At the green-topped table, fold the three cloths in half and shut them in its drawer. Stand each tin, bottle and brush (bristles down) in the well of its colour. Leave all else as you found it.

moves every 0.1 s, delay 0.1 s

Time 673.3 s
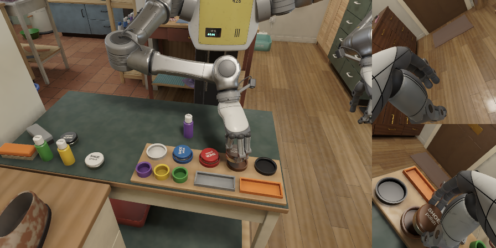C539 R538626377500600497520497402049t513519634i526584635m507583636r489546560e449574439 L639612405500600500494500600042t514479635i525420635m507420635r488419631e687525496

R505506501500500500500t500517497
Rt500517497m500490497
R500500501t500517497
Rt500517497
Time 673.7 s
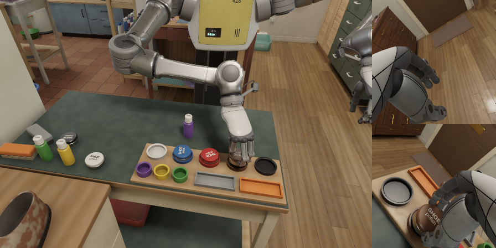C539 R540629377500600498520498402049t513519634i526584635m507583635r489546560e452576439 L639612405500600500494500600042t514479634i525420635m507420635r488419631e687525496

Rt500517497
Rt500517497i499492499
Rt500518497
R498499502t500518497
Rt500518497
Rt500517497
Rt500517497
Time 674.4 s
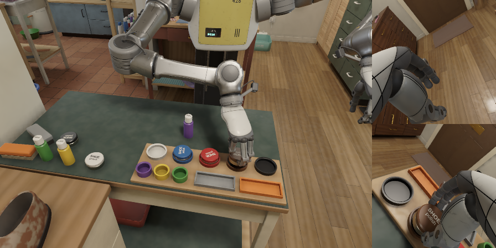C539 R540629377500600497520497402049t513519634i526583635m507583635r489546560e452576439 L639612405500600500494500600042t514479635i525420635m507420635r488419631e687525496

Rt500517497
Rt500517497i499493499
R499501501t500517497
R499503500t500517497
R499504500t500518497
R499505501t500518497
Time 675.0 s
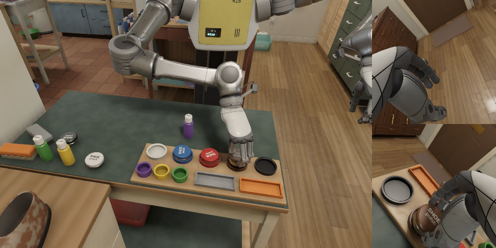C539 R540630377500600498520498402049t513518634i526583635m507583635r489546560e452577439 L639612405500600500494500600042t514479635i525420635m507420635r488419631e687525496

R499505501t500518497
R499505501t500517497i499492499
R499503501t500518497
Rt500518497
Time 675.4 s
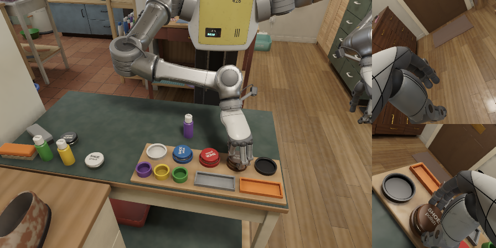C539 R540632377500600498520498402049t513519634i526584635m507583635r489546560e452578439 L639612405500600500494500600042t514479635i525420635m507420635r488419631e687525496

Rt500518497
Rt500518497
Rt500518497
Rt500518497
Rt500513498i499494499m500492498
Rt500505500i500498500m500497500
Rt500499500i500501500m500501500
hold
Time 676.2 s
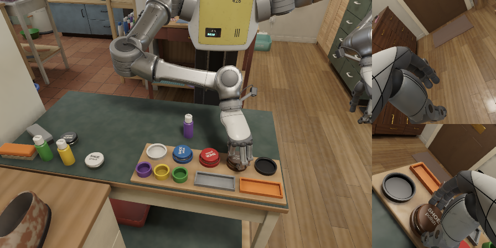C539 R540632377500600497520497402050t513518634i526584635m507584635r489546560e452579439 L639612405500600500494500600042t514479635i525420635m507420635r488419631e687525496

Ri500501500m500501500
Rt500499500i500501500m500501500
Rt500498500i500503500m500503500
Rt500497500
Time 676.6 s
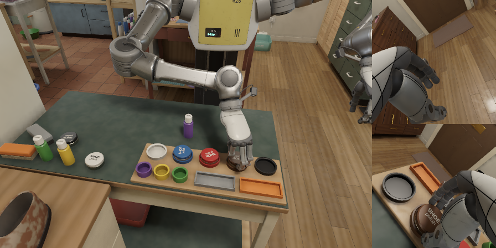C539 R540632377500600498520497402053t513517634i526586635m507586636r489546560e452579439 L639612405500600500494500600042t514479635i525420635m507420635r488419631e687525496

Rt500498500i500501500m500501500r500499502
R500500501t499496500i500504500m500503500r500499506
Rt499495500i500504500m499504500r500498508
Rr500498507
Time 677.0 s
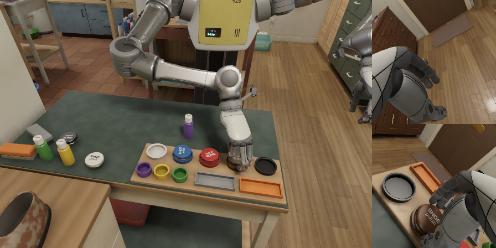C539 R540632377500600498520497402061t512513634i526590635m507589635r489545564e452579439 L639612405500600500494500600042t514479635i525420635m507420635r488419631e687525496

Rr500499505
Rm500501500
hold
Rr500500501
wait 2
R499494501
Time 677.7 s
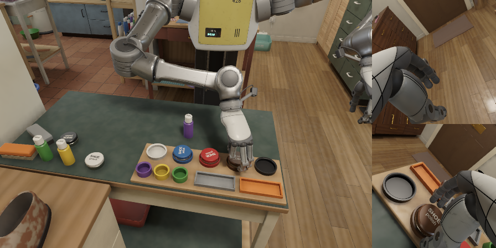C539 R540632377500600498520497402066t512509634i526592635m507592635r489544571e452579439 L639612405500600500494500600042t514479635i525420635m507420635r488419631e687525496

R498488501i499501500e499490498
R496482501
R493480502500501500500t500498500i500502500m500502500 L499499501
R481480502500503500500t500497500i500503500m500503500
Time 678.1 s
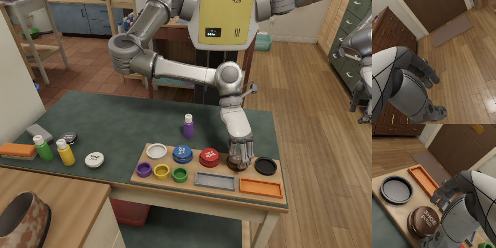C539 R540628377500600497520497402067t512509634i525592635m507592635r489544571e451575439 L639612405500600500494500600042t514479635i525420635m507420635r488419631e687525496

R468481501500505500500m500503500
R461486502500506500500
R459492503500505500500e472492512
R458495503500504500500e471493514
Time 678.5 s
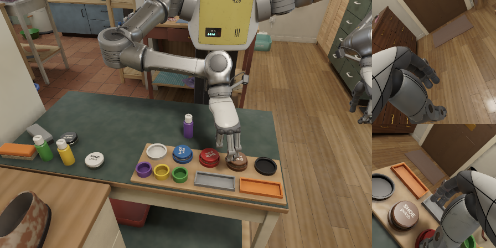C539 R528621377500600497513497401072t511507634i525595635m507595635r489544571e442572442 L639612405500600500494500600042t514479635i525420635m507420635r488419631e687525496

R457496503501504500500e472494515
R457497504501504500500e470494518
R456497504500503500500
R454497504500503500500
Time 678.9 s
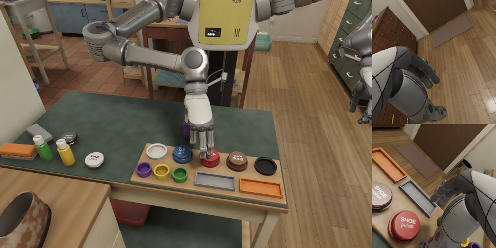C539 R511620378500600497508497400072t511507634i525595635m507595635r489544571e429569448 L639612405500600500494500600042t514479635i525420635m507420635r488419631e687525496

R454498504500504500500
R455498503500504500500
R455499503500503500500e477492521
R456499502500503500500e478489521
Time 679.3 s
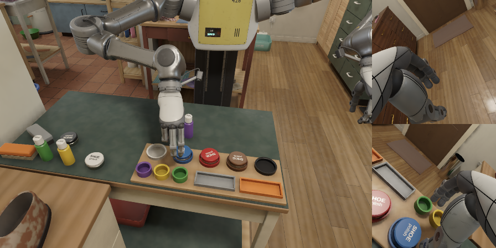C539 R492619379500600497502497400072t511507634i525595635m507595635r489544571e417567458 L639612405500600500494500600042t514479635i525420635m507420635r488419631e687525496

R455500501500504500500
R453500501500504500500
R453500500500504500500
R453501500500504501500
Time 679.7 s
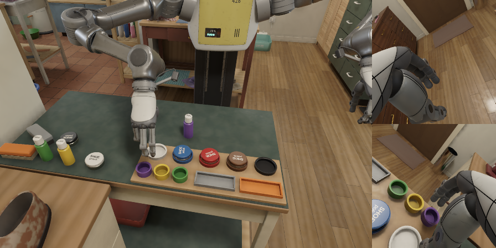C539 R475619380500600497498497400072t511507634i525595635m507595635r489544571e407563468 L639612405500600500494500600042t514479635i525420635m507420635r488419631e687526496

R453502500500504501500
R454502500500504500500
R457502499500504500500e490492516
R460503499500504500500e492493514
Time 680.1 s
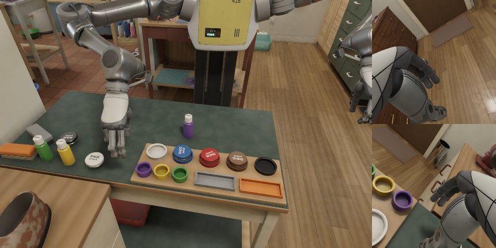C539 R455620379500600497492497400072t511507634i525595635m507595635r489544571e401560477 L639612405500600500494500600042t514479635i525420635m507420635r488419631e687526496

R463504500500503500500e494496510
R466507501500503500500e495500509
R469509501e496502507
R476516502500502500500e498506504
